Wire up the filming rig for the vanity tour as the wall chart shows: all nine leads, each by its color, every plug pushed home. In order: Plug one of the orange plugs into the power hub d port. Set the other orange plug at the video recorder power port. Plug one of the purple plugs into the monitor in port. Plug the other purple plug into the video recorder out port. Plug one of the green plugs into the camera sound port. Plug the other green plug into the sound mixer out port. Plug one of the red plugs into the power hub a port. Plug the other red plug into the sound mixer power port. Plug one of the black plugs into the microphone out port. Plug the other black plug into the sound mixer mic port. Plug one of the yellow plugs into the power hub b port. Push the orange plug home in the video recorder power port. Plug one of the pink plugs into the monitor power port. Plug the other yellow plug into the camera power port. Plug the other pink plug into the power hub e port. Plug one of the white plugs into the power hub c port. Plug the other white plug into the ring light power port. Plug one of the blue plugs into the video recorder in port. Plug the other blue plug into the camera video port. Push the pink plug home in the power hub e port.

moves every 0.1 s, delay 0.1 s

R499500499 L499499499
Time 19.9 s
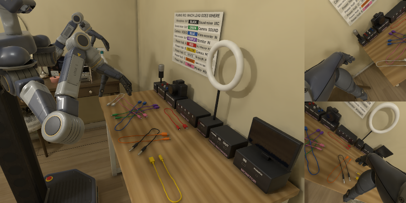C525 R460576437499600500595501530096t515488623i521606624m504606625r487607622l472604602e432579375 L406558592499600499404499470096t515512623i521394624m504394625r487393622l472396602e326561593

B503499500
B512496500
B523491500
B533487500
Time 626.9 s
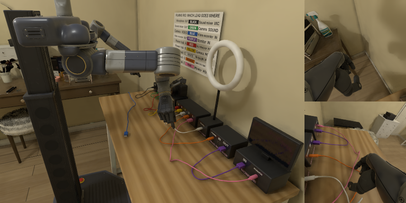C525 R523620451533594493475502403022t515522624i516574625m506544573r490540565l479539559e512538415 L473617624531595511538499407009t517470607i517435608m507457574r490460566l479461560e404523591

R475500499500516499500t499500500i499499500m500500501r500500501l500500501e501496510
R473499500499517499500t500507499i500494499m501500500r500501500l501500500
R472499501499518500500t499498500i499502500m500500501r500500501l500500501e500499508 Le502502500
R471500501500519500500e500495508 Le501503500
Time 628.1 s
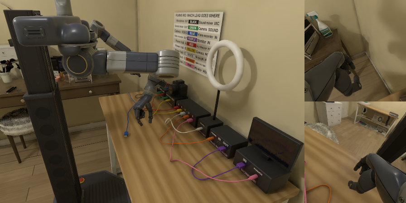C525 R489621453518593467412501452020t515522625i515571625m506544574r490540566l478539560e512542418 L473617624531595511538499407009t517470607i517435608m507457574r490460566l479461560e404523591

R478506502499515500500
R480506502500513500500
R481506503500512500500
R482507503500512500500
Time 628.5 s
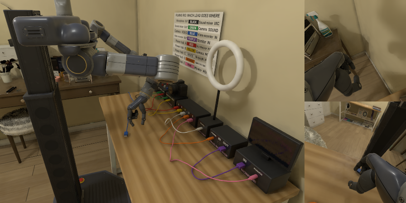C525 R479624455511592463404500473020t515522625i515571625m506544574r490540566l478539560e511546417 L473617624531595511538499407009t517470607i517435608m507457574r490460566l479461560e404523591

R483506502500511500500e498514493
R484505501500509500500
R486506501500508500500
R487509501500507500500
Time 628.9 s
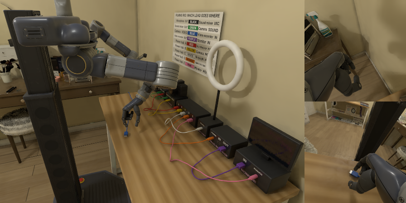C525 R472627456505592461401500488020t515522625i515571625m506544574r490540566l478539560e510551414 L473617624531595511538499407009t517470607i517435608m507457574r490460566l479461560e404523591

R488510501500506500500
R489509501501506500500
R490507501501505500500
R494504500500503500500
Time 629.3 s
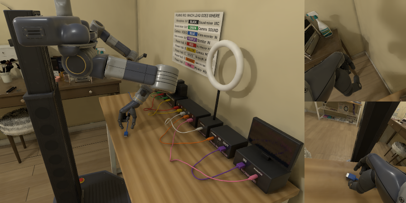C525 R467631457501592461400500498020t515522625i515571625m506544574r490540566l478539560e510554413 L473617625531595511538499407009t517470607i517435608m507457574r490460566l479461560e404523591

hold
R499500499
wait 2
R499503498
R499507498
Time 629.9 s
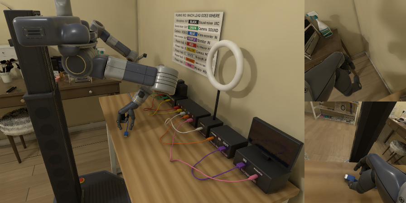C525 R466632457501592460400500500020t515522625i515571625m506544574r490540566l478539560e510555413 L473617624531595511538499407009t517470607i517435608m507457574r490460566l479461560e404523591

R499512499
R498515499
R498513499
R499508498
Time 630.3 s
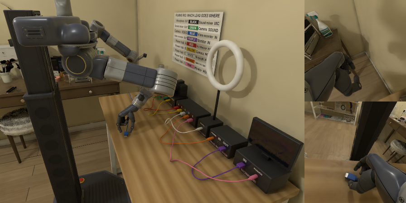C525 R465638457500592460400500500020t515522625i515571625m506544574r490540566l478539560e509558415 L473617624531595511538499407009t517470607i517435608m507457574r490460566l479461560e404523591

R499504498
hold
hold
Rt499506500i500497501
hold
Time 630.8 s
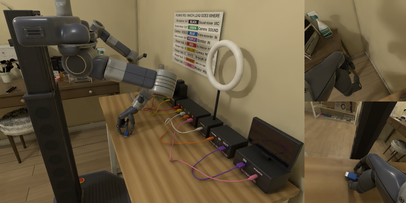C525 R465639457501592460400501499020t516522625i515571625m506544574r490540566l478539560e509558415 L473617625531595511538499407009t517470607i517435608m507457574r490460566l479461560e404523591

Rt499506500i500495500
Rt499506500i500493500
Rt499506500i500493500
Ri500494500
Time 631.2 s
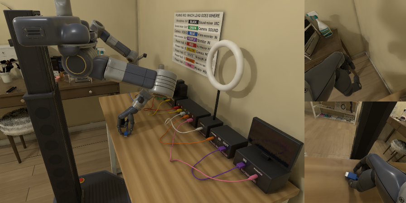C525 R466639457501592460400501500013t516527625i515566626m506544574r490540566l478539560e509558415 L473617624531595511538499407009t517470607i517435608m507457574r490460566l479461560e404523591

Rt499507499i501493499
Rt499508499i501493500
Rt499509499i501494500
Rt500510497i501494498l501500499
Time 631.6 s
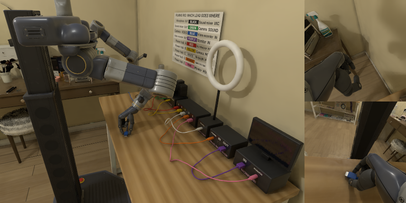C525 R466639457501592460400501500008t516528626i516560626m506544574r490540566l478539560e509558415 L473617625531595511538499407009t517470607i517435608m507457574r490460566l479461560e404523591

Rt501521493i503483493m500500497r500500497l501500497
Rt502532487i505474486
R499501498t502533486i505471485m500500497r500500497l501500497
R499500499t502534486i505471485m500500497r500500497l501500497
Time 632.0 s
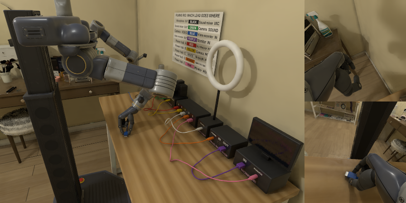C525 R466639457501592460400501499005t516530625i516558625m506544572r490540564l479539557e509558415 L473617624531595511538499407009t517470607i517435608m507457574r490460566l479461560e404523591

R499499499m500500497r500500497
R499498499m500500497r500500497l500500498
R499497499t502526490i503477490m500500497r500500497l500500498
R499496498t502518495i502485495m500500497l500500498
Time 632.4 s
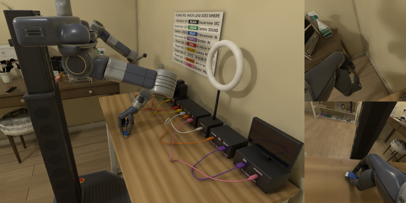C525 R466638457501592460400501500005t515531625i517558625m506544568r490540560l479539554e509558415 L473617624531595511538499407009t517470607i517435608m507457574r490460566l479461560e404523591

R500495498t503517495i500486495m500500497r500501497l500501498
R500494498t505516495m500500497
Rm500500497l500501499
hold
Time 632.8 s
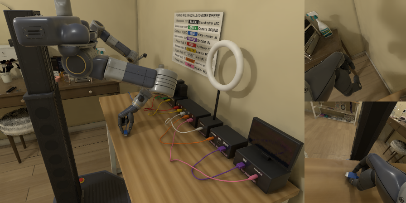C525 R466636457501592460400500500006t516531625i516559626m506544564r490540557l479540552e509557414 L473617624531595511538499407009t517470607i517435608m507457574r490460566l479461560e404523591

Rt502516495m500501499r500501499l500501499
hold
hold
R500499496500499500500t501516495r499502499l500501500
R501498494
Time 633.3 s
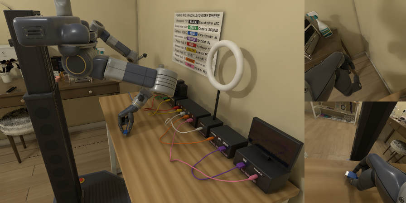C525 R466636457501592460400500499006t517531625i516559626m506545563r490541556l478541551e509556414 L473617624531595511538499407009t517470607i517435608m507457574r490460566l479461560e404523591

R502497491500499500500
R503497488500498500500e499499489
R506497483501497500500
R508496479500497500500
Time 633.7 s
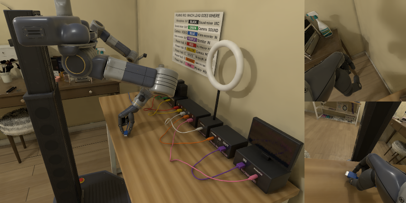C525 R467635453501592461400500497006t517531625i516559626m506545563r490543556l478542551e509555409 L473617625531595511538499407009t517470607i517435608m507457574r490460566l479461560e404523591

R509496475500497500500
R510496472500496500500
R510497469500495500500
R511498469500495500500
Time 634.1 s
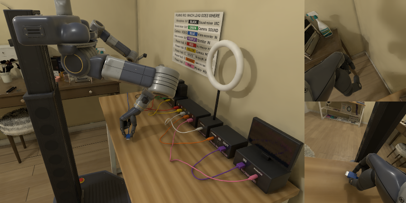C525 R471633441504592461400500491006t516531625i516559626m506545563r490543556l478542551e508551400 L473617624531595511538499407009t517470607i517435608m507457574r490460566l479461560e404523591

R511498469499495500500
R511497471499495500500
R510498475500496500500
R508499478500496500500
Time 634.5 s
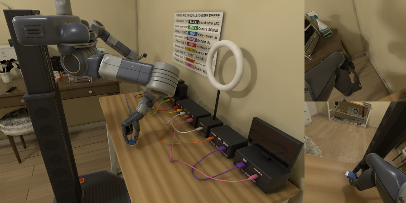C525 R477632429506592461401500483006t516531625i516559626m506545563r490543556l478542551e507545391 L473617624531595511538499407009t517470607i517435608m507457574r490460566l479461560e404523591

R506500483500497500500
R505500487500498499500
R503500490500498499500
R502499493
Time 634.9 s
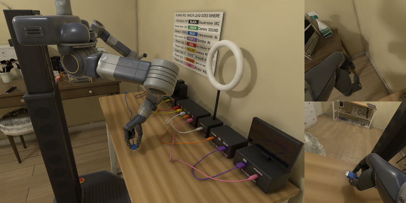C525 R479632422509592462402501479006t516531625i516559626m506545563r490543556l478542551e505543388 L473617624531595511538499407009t517470607i517435608m507457574r490460566l479461560e404523591

R501499496
hold
hold
Rt500515496i503484494
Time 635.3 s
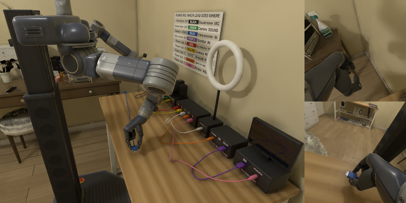C525 R480632421509592462402500479006t516531625i516559626m506545563r490543556l478542551e505543387 L473617624531595511538499407009t517470607i517435608m507457574r490460566l479461560e404523591

hold
hold
hold
Rt502517495
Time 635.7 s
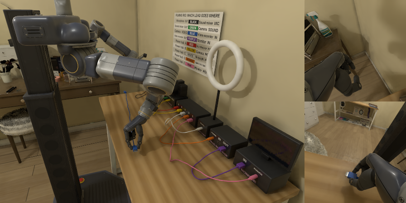C525 R480632421509592462402501479006t515530625i516559626m506545563r490543556l478542551e505543387 L473617624531595511538499407009t517470607i517435608m507457574r490460566l479461560e404523591

hold
R499500498
R499500496e498503496
R500500495
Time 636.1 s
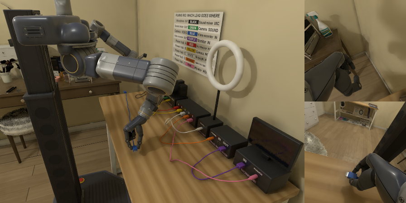C525 R480632420509592462402501479006t515530625i516559626m506545563r490543556l478542551e505543386 L473617624531595511538499407009t517470607i517435608m507457574r490460566l479461560e404523591

R500499495
R500499495
R500500494
R500500494t503517495
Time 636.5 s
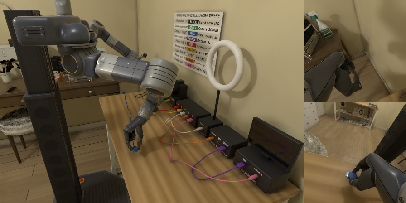C525 R480632418509592462402501479006t515530625i516559626m506545563r490543556l478542551e504543385 L473617624531595511538499407009t517470607i517435608m507457574r490460566l479461560e404523591

R501500495
R501500495
R500500495
R500500494
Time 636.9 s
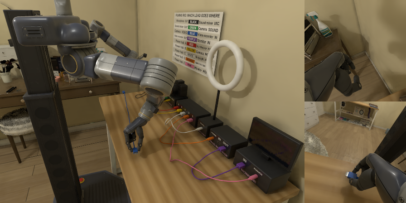C525 R481632417509592462402501479006t515530625i516559626m506545563r490543556l478542551e504542383 L473617624531595511538499407009t517470607i517435608m507457574r490460566l479461560e404523591

R500500494t503518495i502483494
R500500495t503517495i502485494
R501500496
R501500497
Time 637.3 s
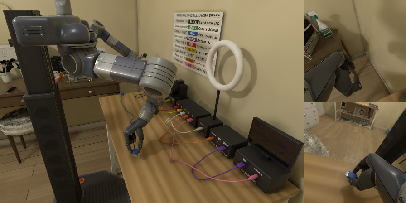C525 R481632414509592462402500479006t517530625i516559625m506545563r490543556l478542551e503541382 L473617624531595511538499407009t517470607i517435608m507457574r490460566l479461560e404523591

R500500498
hold
hold
hold
R499499498500499500500
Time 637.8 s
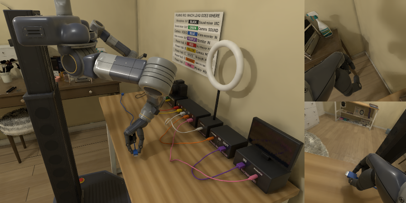C525 R481632414509592462402501479006t517530625i516559625m506545563r490543556l478542551e503541382 L473617624531595511538499407009t517470607i517435608m507457574r490460566l479461560e404523591

R499499497
R500499496500498500500
R500499496500497500500
R500499495500497500500
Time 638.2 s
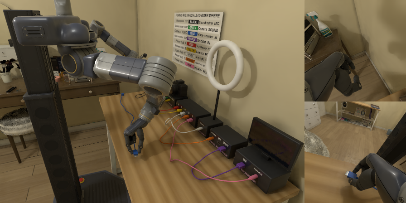C525 R481632413510592462403500476006t517530625i516559625m506545563r490543556l478542551e503540382 L473617624531595511538499407009t517470607i517435608m507457574r490460566l479461560e404523591

R501499494500497500500t500516495
R502499493500496500500
R502498491500495500500
R502498490500494500500
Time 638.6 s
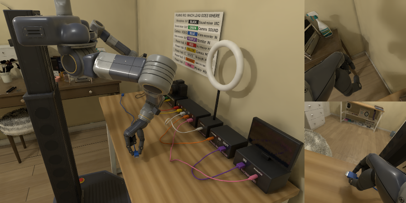C525 R482631410512592462405500470006t516530625i516559625m506545563r490543556l478542551e503539381 L473617624531595511538499407009t517470607i517435608m507457574r490460566l479461560e404523591

R503498490500494500500
R503498490500493500500
R503497489500492500500
R504497489500492500500
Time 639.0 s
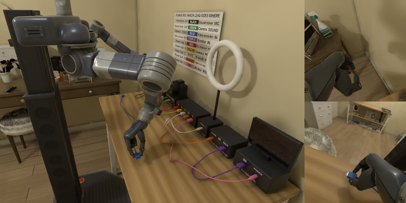C525 R484631406516592464409500459006t516530625i516559625m506545563r490543556l478542551e502536380 L473617624531595511538499407009t517470607i517435608m507457574r490460566l479461560e404523591

R505498489500491500500e496502493
R505497490500489500500e494506489
R505497490500488500500
R507496490500487500500
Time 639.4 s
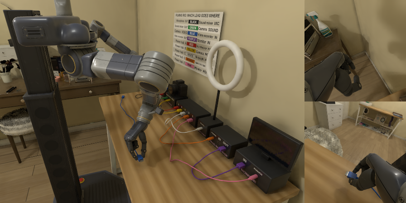C525 R486629401521592467416500445006t516530625i516559625m506545563r490543556l478542551e500536377 L473617624531595511538499407009t517470607i517435608m507457574r490460566l479461560e404523591

R510495492500487500500
R513495493500486500500
R516496494500485500500
R519496495500485500500e498497497
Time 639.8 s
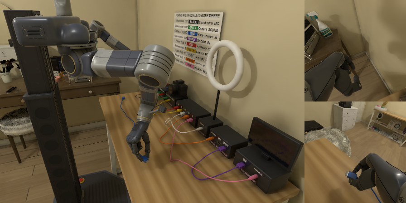C525 R493627398528592473430500428006t516530625i516559625m506545563r490543556l478542551e501531378 L473617624531595511538499407009t517470607i517435608m507457574r490460566l479461560e404523591

R521495496500485500500e496502493
R523495497500484499500
R524496499500483499500
R524498502500483500500e502494505
